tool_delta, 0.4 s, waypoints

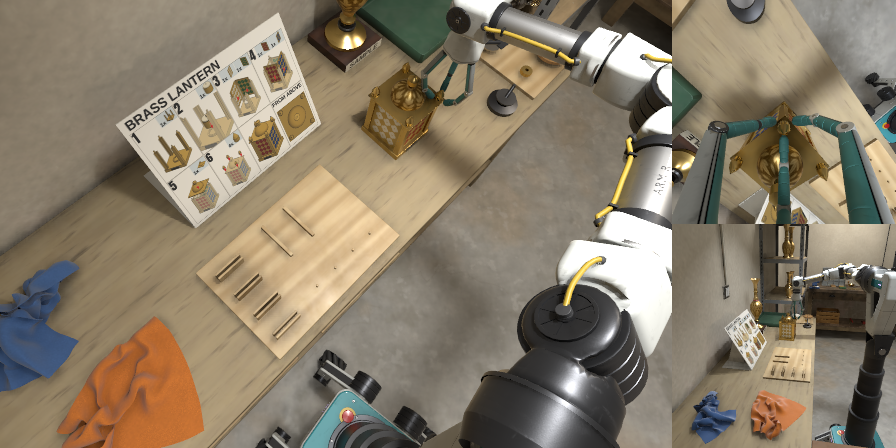R 323 864 682, 0 100 0, -42 0 -91, 28, tips 0 -20 200, 18 10 200, -17 10 199. Base. Camera 1808, 8 93 37, 100 -9 0

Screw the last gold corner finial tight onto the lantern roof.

R500500500500499383493t500506500i495497500m503498501 B500501500
